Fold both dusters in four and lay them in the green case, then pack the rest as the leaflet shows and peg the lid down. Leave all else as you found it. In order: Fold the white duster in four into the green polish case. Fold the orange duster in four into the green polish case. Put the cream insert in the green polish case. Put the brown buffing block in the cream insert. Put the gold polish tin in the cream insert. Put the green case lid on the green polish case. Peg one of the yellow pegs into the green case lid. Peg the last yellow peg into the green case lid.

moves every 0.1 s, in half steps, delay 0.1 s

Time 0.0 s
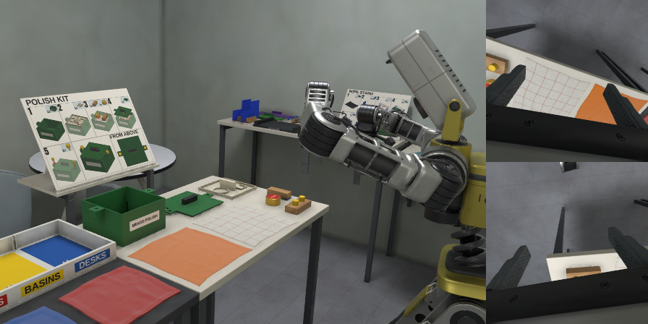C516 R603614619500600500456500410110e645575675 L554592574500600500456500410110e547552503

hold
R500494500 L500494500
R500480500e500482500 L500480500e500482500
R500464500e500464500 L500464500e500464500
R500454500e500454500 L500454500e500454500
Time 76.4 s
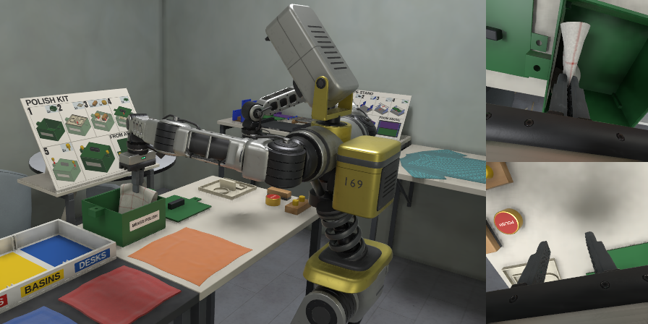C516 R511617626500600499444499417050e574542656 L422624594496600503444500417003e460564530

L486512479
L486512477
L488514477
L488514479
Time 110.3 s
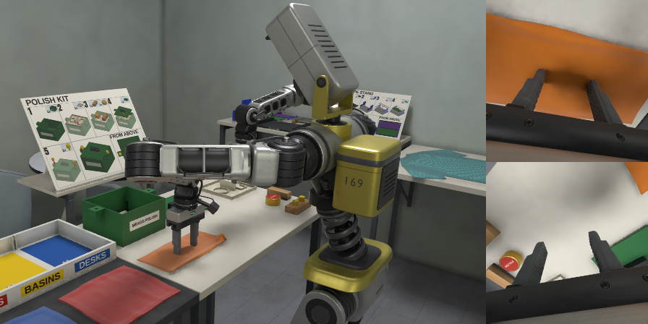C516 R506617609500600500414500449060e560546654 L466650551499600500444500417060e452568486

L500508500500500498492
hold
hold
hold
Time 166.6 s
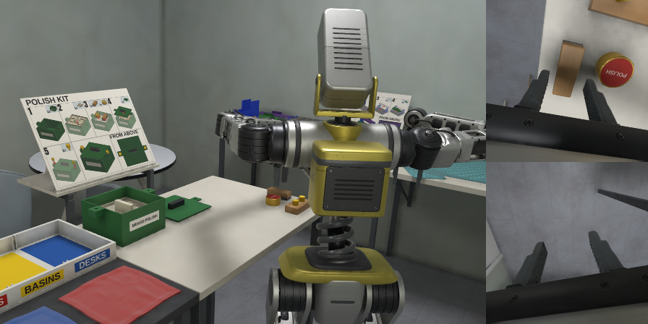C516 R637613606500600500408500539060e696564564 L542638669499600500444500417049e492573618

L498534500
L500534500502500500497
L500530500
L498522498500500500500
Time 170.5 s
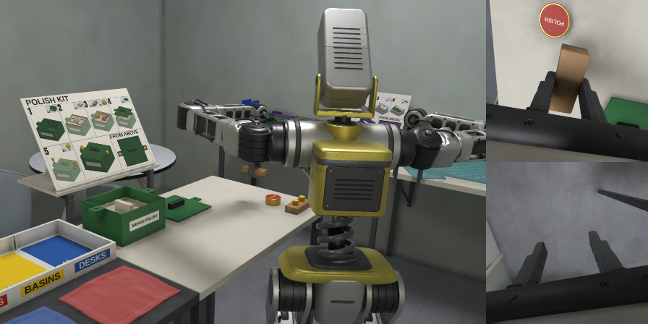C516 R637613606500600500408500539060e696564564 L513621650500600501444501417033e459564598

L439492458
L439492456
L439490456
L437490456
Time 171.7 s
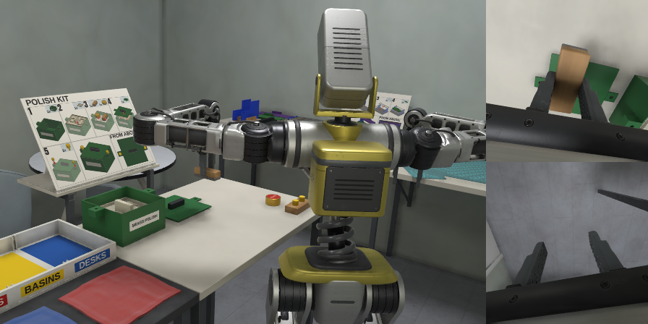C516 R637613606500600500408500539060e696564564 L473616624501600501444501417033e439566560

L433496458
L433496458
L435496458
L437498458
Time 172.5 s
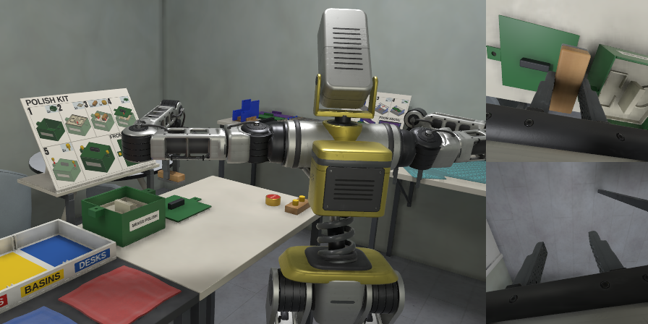C516 R637613606500600500408500539060e696564564 L445615606500600500444501417033e438570535

L440500460
L444502461
L450502465e508510477
L457504470
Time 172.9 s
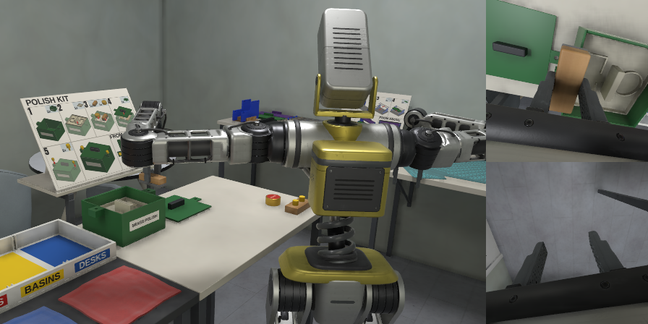C516 R637613606500600500408500539060e696564564 L432615598500600500444500417033e440571527

L463504474
L470506477
L476512482
L482528486
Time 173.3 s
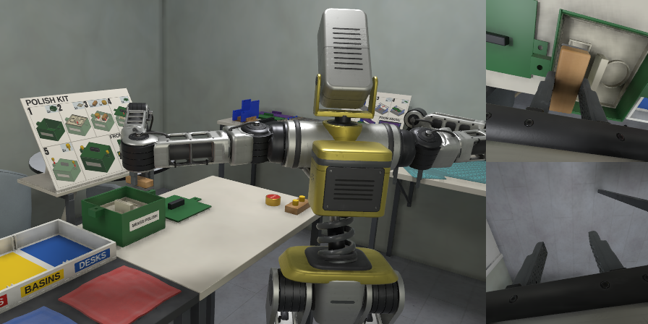C516 R637613606500600500408500539060e696564564 L424616592500600500444500417033e441572523

L489540489
L495542492
L498536498500500502500
L500532500e500506502
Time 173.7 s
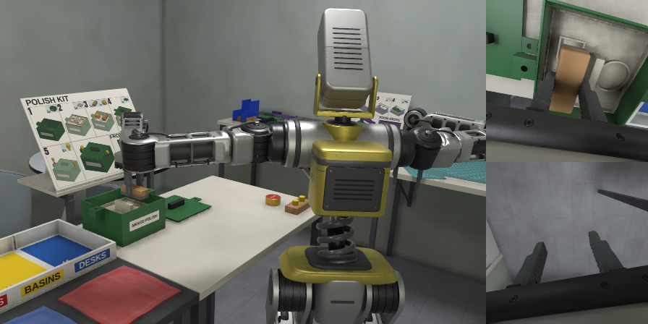C516 R637613606500600500408500539060e696564564 L421623590500600500444500417033e442572521

L500528500
L500516500
L500506500
hold
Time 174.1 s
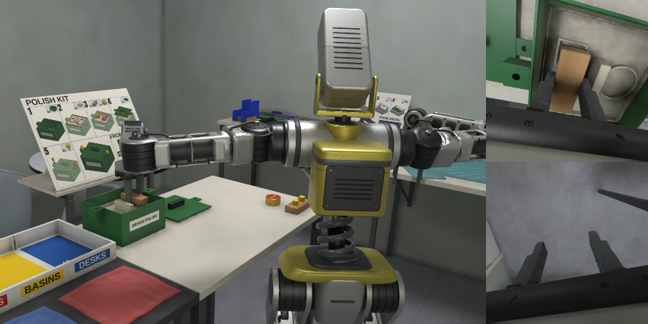C516 R637613606500600500408500539060e696564564 L421629589499600500444500417033e442573520

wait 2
L500500500
L502504502
L502508502
L500510502
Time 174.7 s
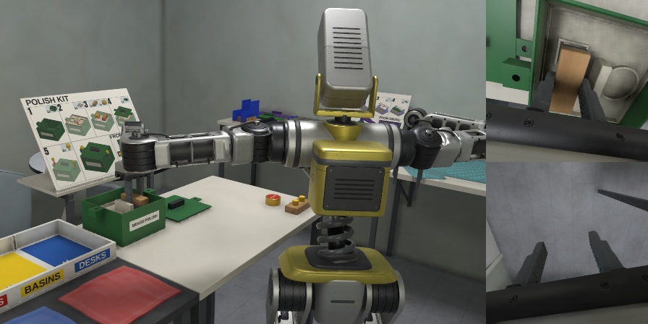C516 R637613606500600500408500539060e696564564 L421630590499600500444500417033e442573521

L500512502
L500512500
L502512500
L502512500
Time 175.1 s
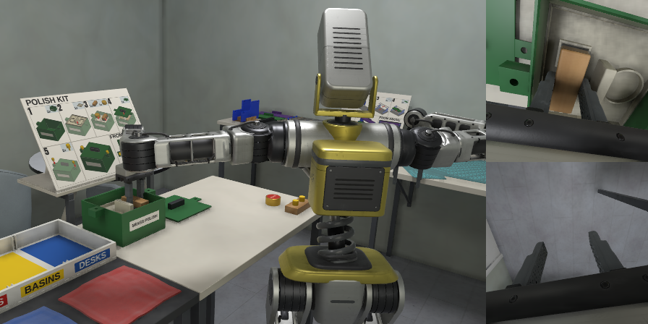C516 R637613606500600500408500539060e696564564 L421632590499600500444500417033e442573521

L500510500
L500508502
L500500500
hold
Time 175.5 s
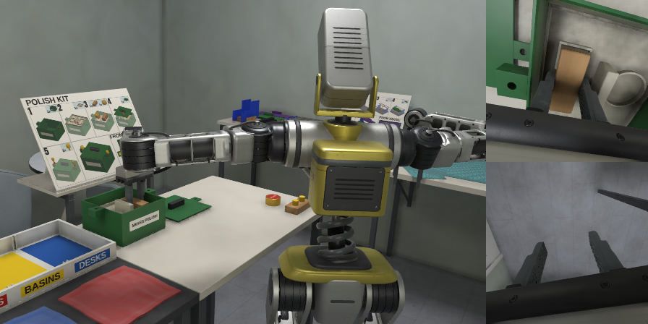C516 R637613606500600500408500539060e696564564 L421634590500600500444500417033e441572521

hold
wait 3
L500500500500500500514
L500500500500500500507
hold
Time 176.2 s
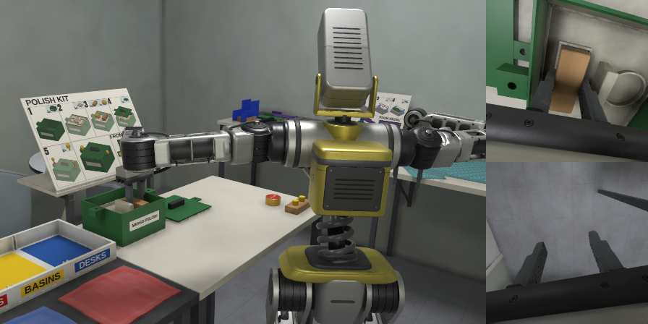C516 R637613606500600500408500539060e696564564 L421634590500600500444500417042e442572521

hold
hold
hold
L500484500
L500470500500500500504
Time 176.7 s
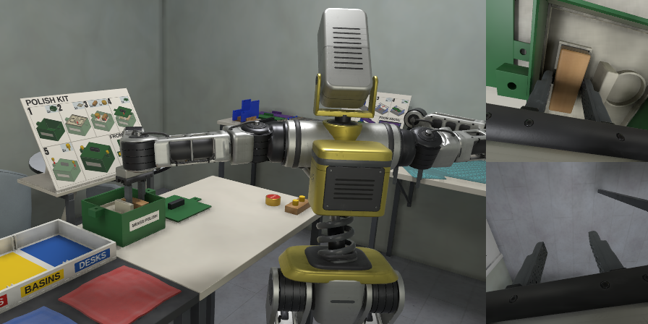C516 R637613606500600500408500539060e696564564 L421633590500600500444500417040e441572521

L500462500
L502460502500498498500
L511456507500490498500
L521456512500482500506
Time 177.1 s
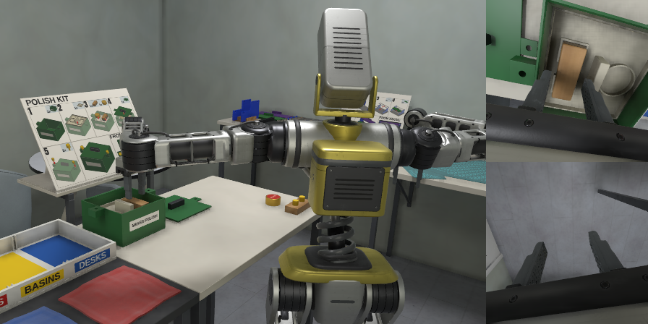C516 R637613606500600500408500539060e696564564 L422625590500600500446500416044e442572521

L536460520500480500500
L545468526500478500500
L547482529500476500500e492502525
L550496533500476500505
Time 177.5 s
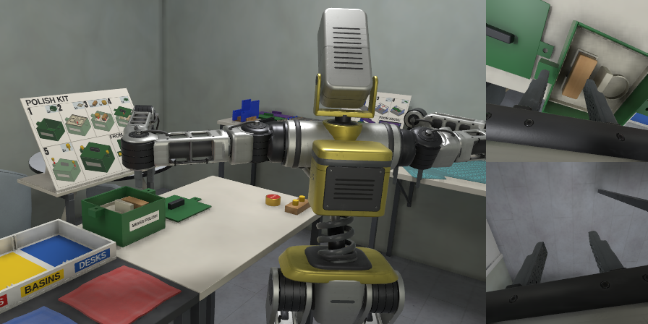C516 R637613606500600500408500539060e696564564 L431617596500600500462500408050e440571524

L554502537500476498500
L558502538500474498500
L564500540500474500500
L567498542500474500505
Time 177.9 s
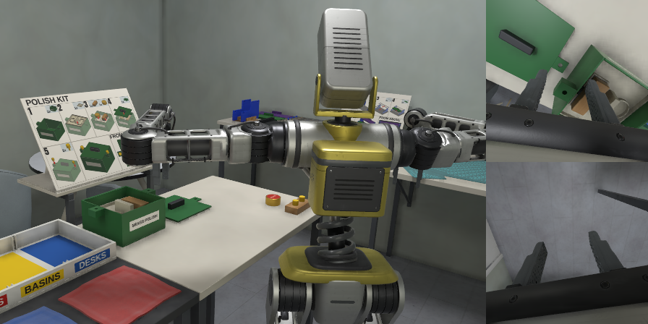C516 R637613606500600500408500539060e696564564 L442617602500600500477500403055e439571530

L569498547500472500500
L572500551500470500503
L575500551500470498500
L579500548500472498503
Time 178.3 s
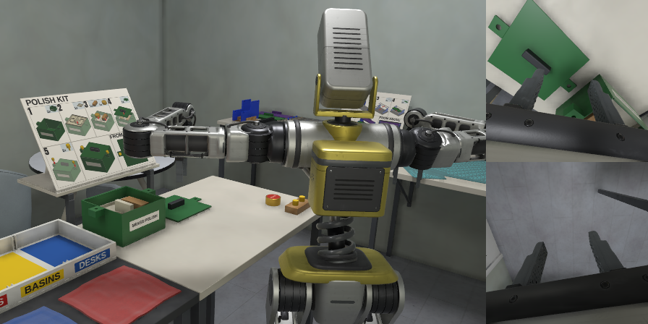C516 R637613606500600500408500539060e696564564 L457617612500600500498500400063e437569541

L579502548500470500500
L579502548500470500500e510486577
L579500546502470500500
L577498544502470500503
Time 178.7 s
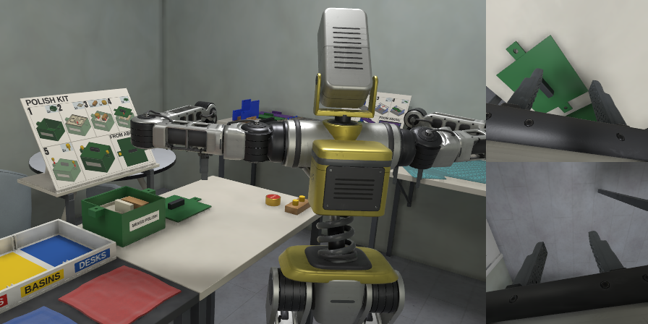C516 R637613606500600500408500539060e696564564 L474617622500600500519500402066e438567558

L579502544500470500500
L581504544500472498500e528488580
L583506544500472498500
L583504542502472500500
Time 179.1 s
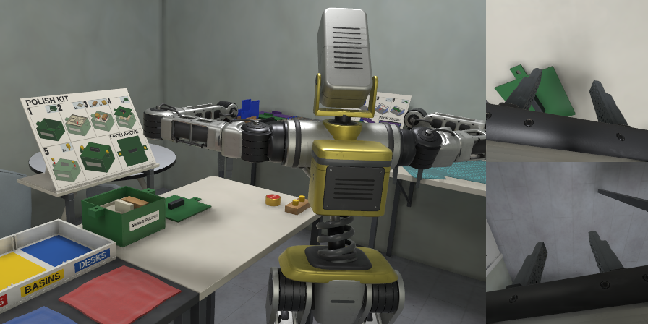C516 R637613606500600500408500539060e696564564 L491618631500600500540499408069e443565575

L583508542502472500500
L580512540500474500505
L576514539500474500500
L570516535502476500500
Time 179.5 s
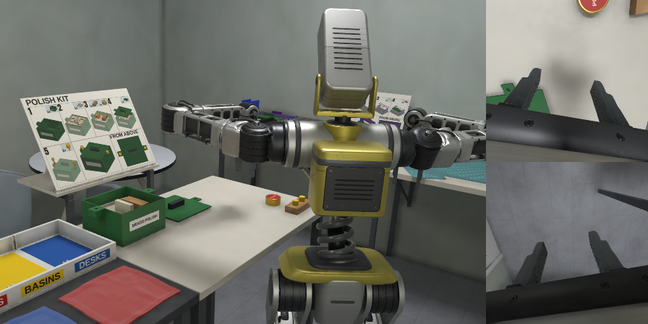C516 R637613606500600500408500539060e696564564 L509620640500600499557500418074e453564591

L564518532502476498497
L557520526500478498500
L551518525500478500500
L544518522500480500500
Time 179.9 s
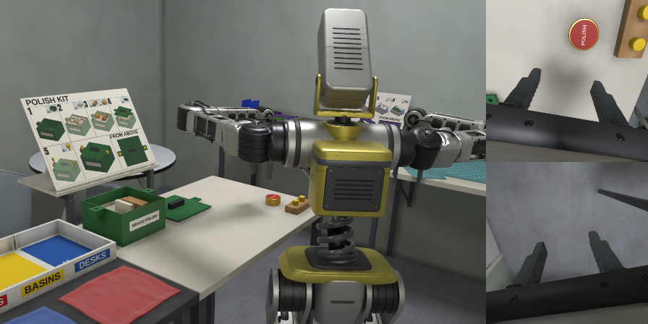C516 R637613606500600500408500539060e696564564 L523624646500600500571499429071e463565602

L538518518500482500500
L534520515502484500500e528504521
L527528511502488500504
L523536510500490500500
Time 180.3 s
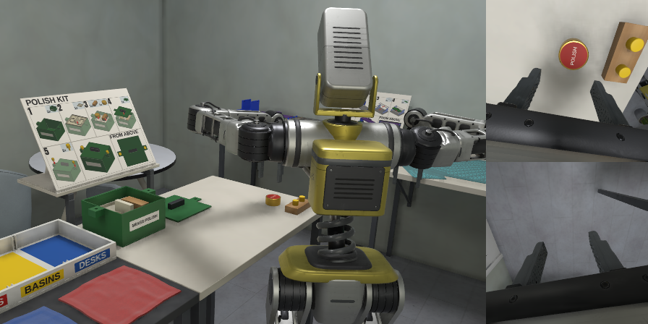C516 R637613606500600500408500539060e696564564 L531628649500600500579500439073e471566608

L517538508500492500497
L513530507500494500500
L506518503
hold
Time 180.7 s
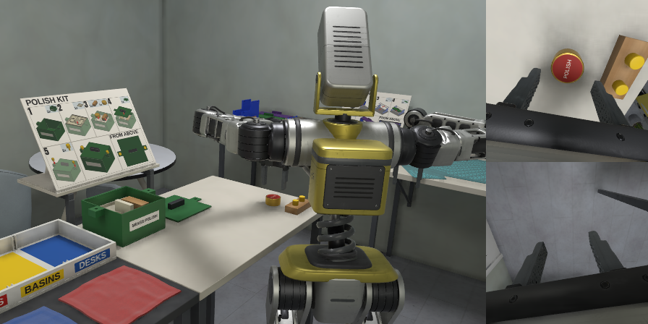C516 R637613606500600500408500539060e696563564 L534635651500600500583500443072e475570611

hold
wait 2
L502508498
L502520498502498500503
L502528500
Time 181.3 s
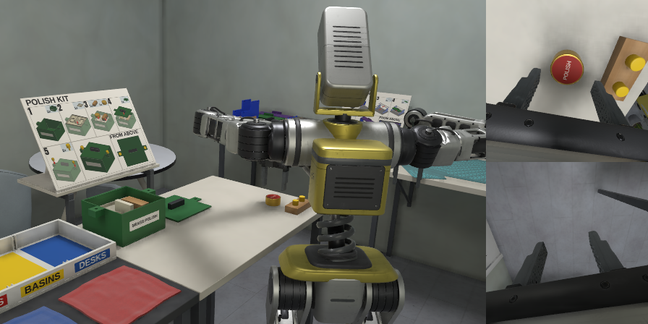C516 R637613606500600500408500539060e696563564 L534636651500600500583500444072e475570611

L502530502500500500494
L502534500
L502534500
L500528500
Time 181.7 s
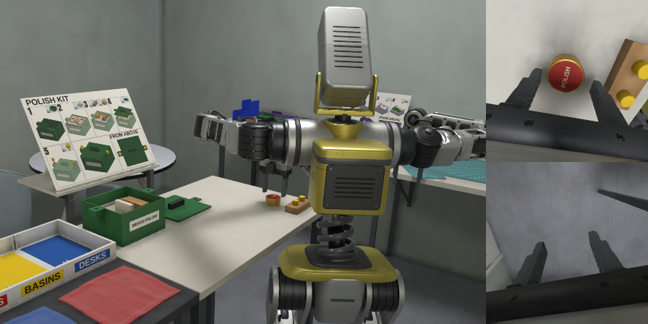C516 R637613606500600500408500539060e696563564 L535642651500600500583500444069e476574611

L500522500
L500512500
L500504500502500500503
hold
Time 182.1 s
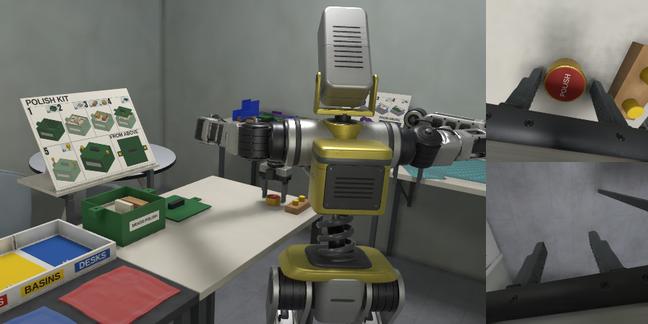C516 R637613606500600500408500539060e696563564 L535647651500600500583500444069e477576611

L498500500500500500497
hold
hold
hold
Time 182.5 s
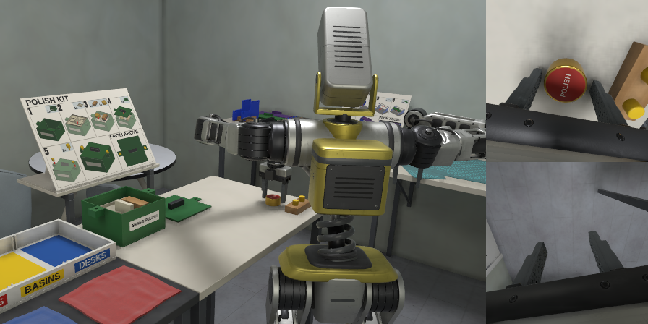C516 R637613606500600500408500539060e696563564 L535647651500600501583500444069e476576611

hold
L500500500500500500488
hold
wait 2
L500500500500500500484
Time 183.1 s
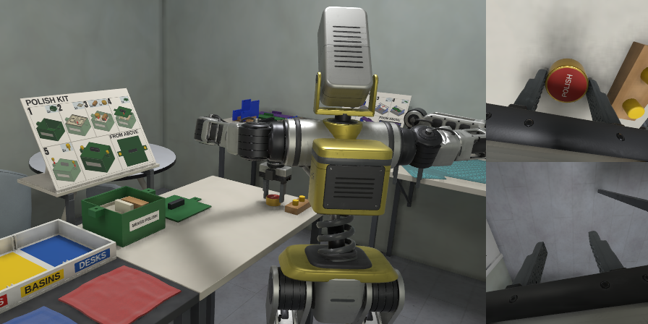C516 R637613606500600500408500539060e696563564 L535647651500600501583500444057e476576611

hold
hold
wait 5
L498488500
L498474500
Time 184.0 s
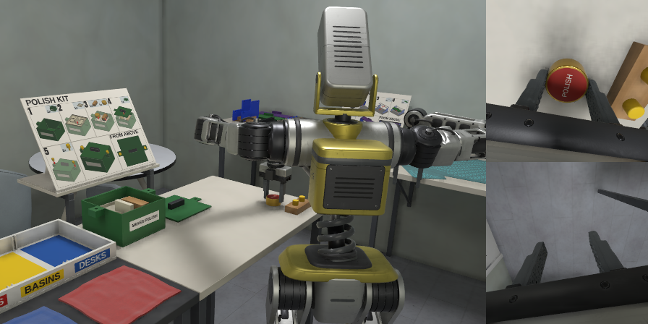C516 R637613606500600500408500539060e696563564 L535647651500600500583500444054e476576611

L496464500
L496462498
L494464497498500500500
L490466497
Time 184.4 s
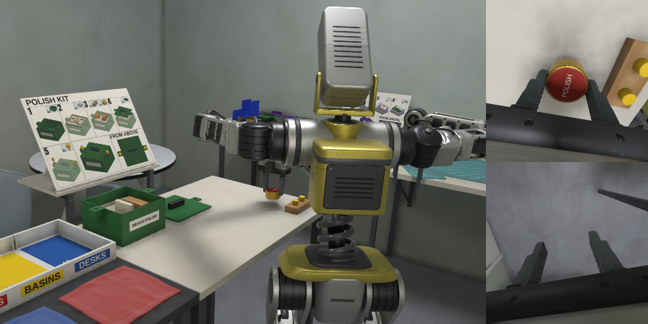C516 R637613606500600500408500539060e696563564 L533639650500600500583500444054e474572610

L483468494
L479470488
Re500500498 L472468483e472476483
L466468477
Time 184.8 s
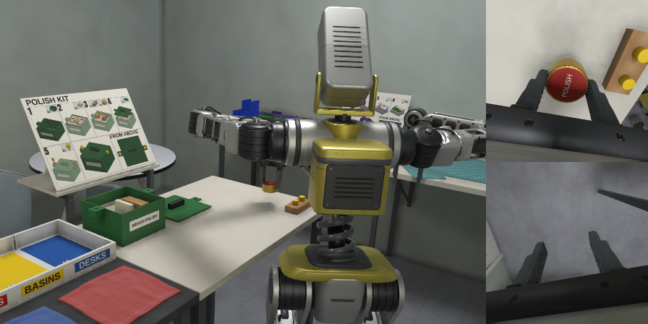C516 R637613606500600500408500539060e696563564 L530633649500600500583500444054e471570609

L457470472
L452470467
L446472461
L439474458
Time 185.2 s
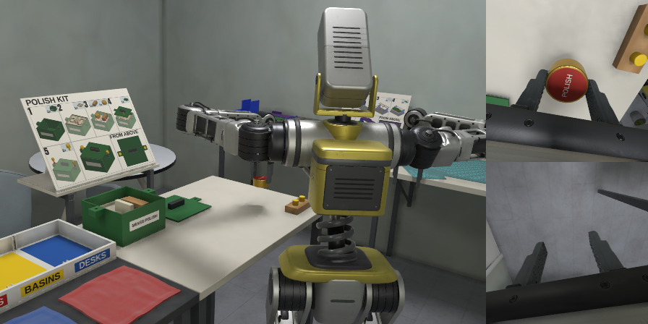C516 R637613606500600500408500539060e696563564 L520626643500600500583500444054e463566602

L437478456
L437480454
L437484458
L438486462
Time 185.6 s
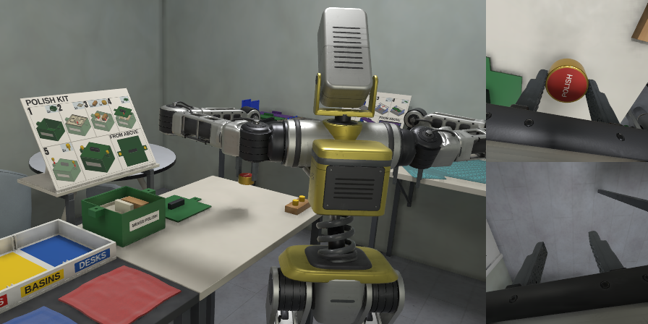C516 R637613606500600500408500539060e696563564 L507622633500600500583500444054e452564590

L436488462
L436488460
L436490460
L435490458
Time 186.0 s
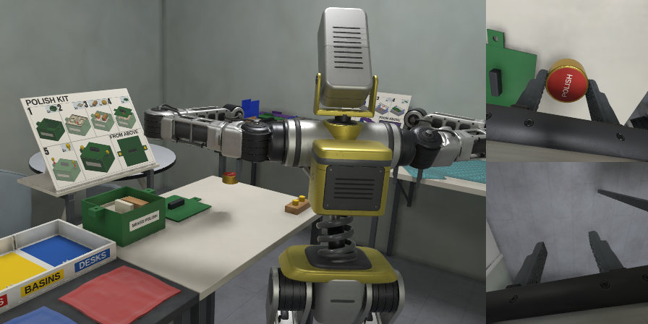C516 R637613606500600500408500539060e696563564 L493619625500600500583500444054e443565575

L435490458
L434490460
L432492461
L432494461
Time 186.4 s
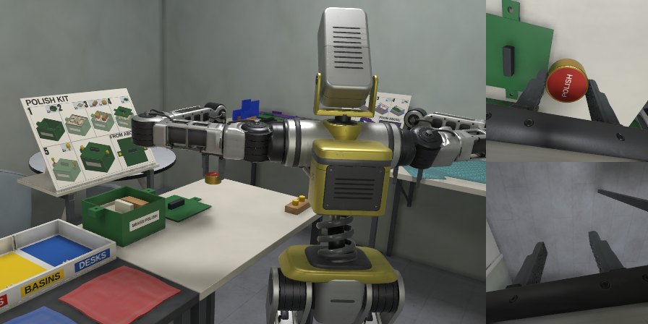C516 R637613606500600500408500539060e696563564 L479617617500600500583500444054e438566559

L430494461
L429494459
L429494457e503516431
L427496457
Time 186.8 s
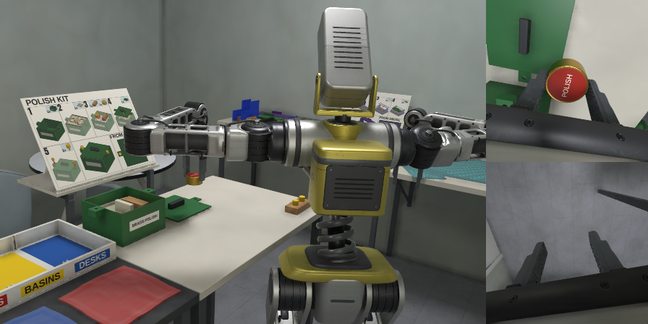C516 R637613606500600500408500539060e696563564 L464616609500600500583500444054e437568544

L431496459
L433496458e513512448
L437498458
L440498460
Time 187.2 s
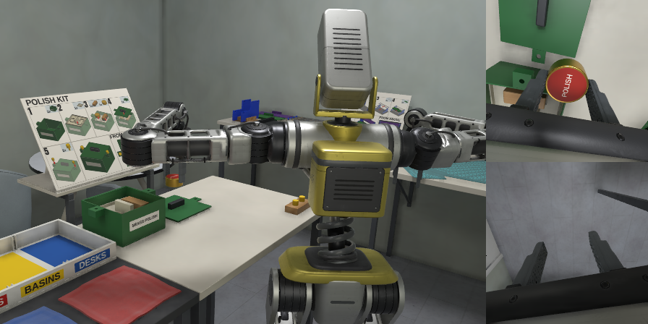C516 R637613606500600500408500539060e696564564 L449615600500600500583500444054e439571530

L439500458
L437502456
L437502454e514512464
L437500452
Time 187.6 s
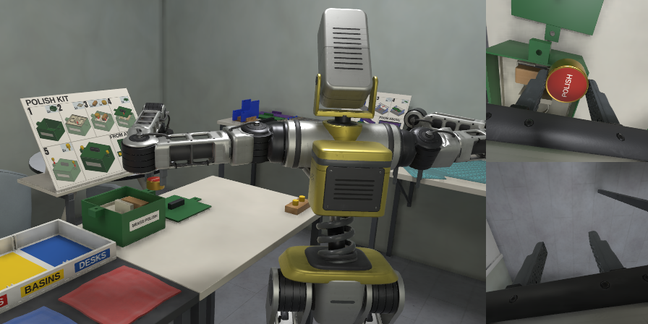C516 R637613606500600500408500539060e696564564 L435615591500600500583500444054e441573521

L439500452
L443502454
L447504457e512486475
L450504461
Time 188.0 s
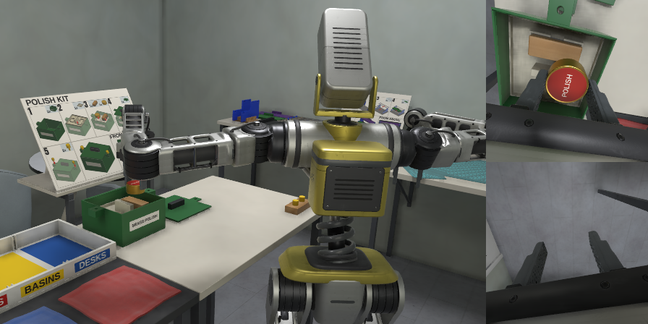C516 R637613606500600500408500539060e696563564 L423616581500600500583500444054e444574514

L456502464
L463504470
L469506475
L474512481
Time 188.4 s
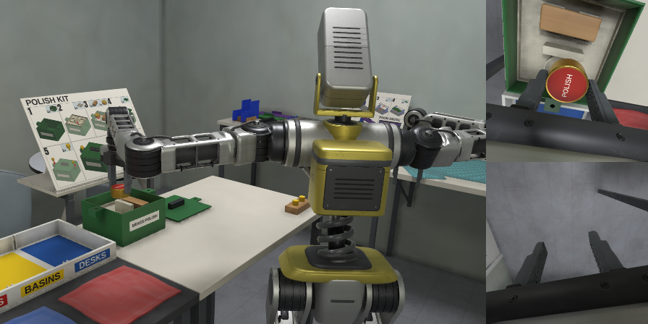C516 R637613606500600500408500539060e696563564 L413617574500600500583500444054e446572511

L480526484
L487538487
L493540493e504510496
L498538498
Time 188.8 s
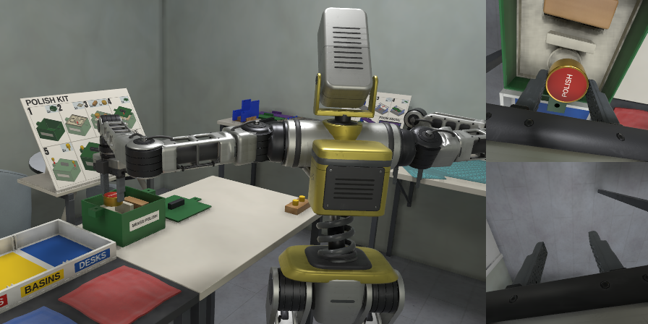C516 R637613606500600500408500539060e696563564 L410623571500600500583500444054e447572510

L500532500
L500526500
L500514500
hold
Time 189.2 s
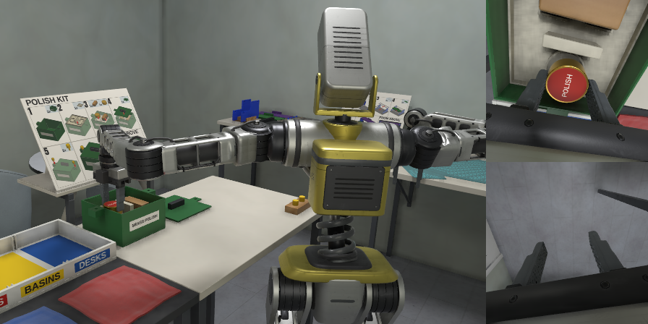C516 R637613606500600500408500539060e696563564 L409629571500600500583500444054e447573509

L500500500
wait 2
L500500502
L500502504
L498502504
L498502504
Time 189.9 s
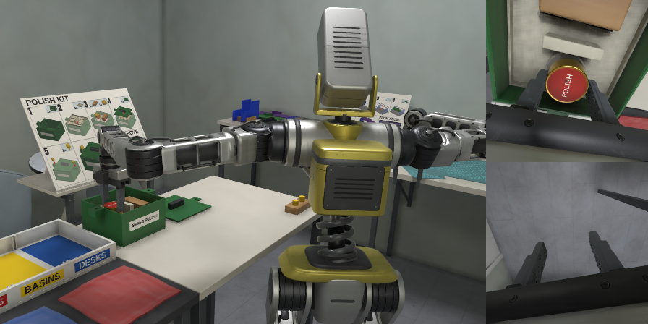C516 R637613606500600500408500539060e696563564 L409630571500600500583500444054e447573510

hold
hold
hold
L500502500
L498506500
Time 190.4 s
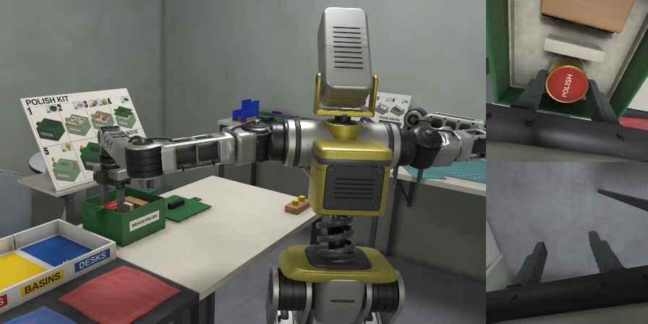C516 R637613606500600500408500539060e696563564 L409630572500600500583500444054e446573510

L498510500
L500510500
L502510500
L500510500
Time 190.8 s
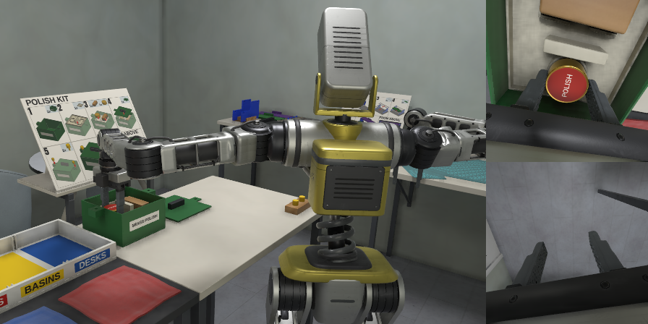C516 R637613606500600500408500539060e696563564 L409632572500600500583500444054e446573510

L500510500
L500510500
L500500500
hold
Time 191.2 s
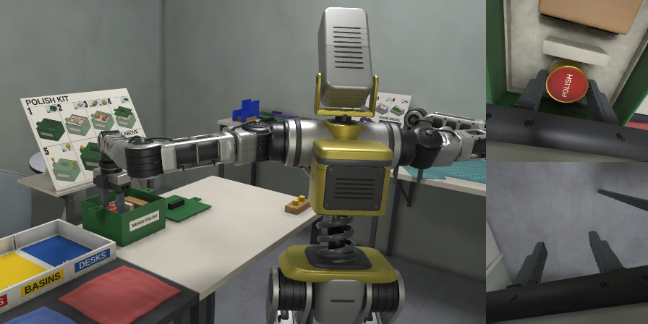C516 R637613606500600500408499539060e696563564 L409633572500600500583500444054e446573510

hold
hold
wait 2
L500500500500500500514
L500500500500500500509
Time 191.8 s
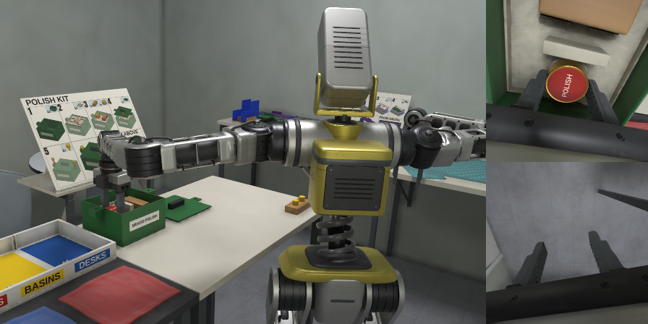C516 R637613606500600500408500539060e696563564 L409633572500600500583500444054e446573510

hold
hold
hold
hold
L500486500
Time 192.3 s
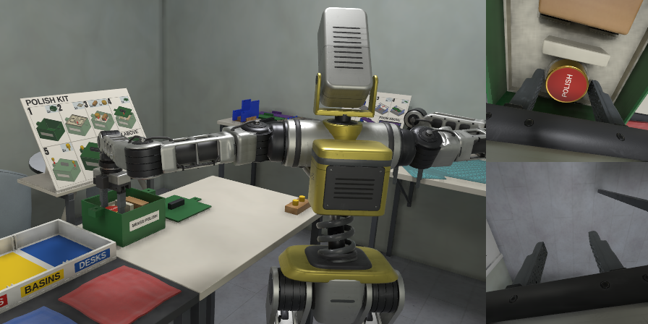C516 R637613606500600500408500539060e696563564 L409633572500600500583500444063e446573510

L502470500
L502460502
L504456504500500500496
L512454515
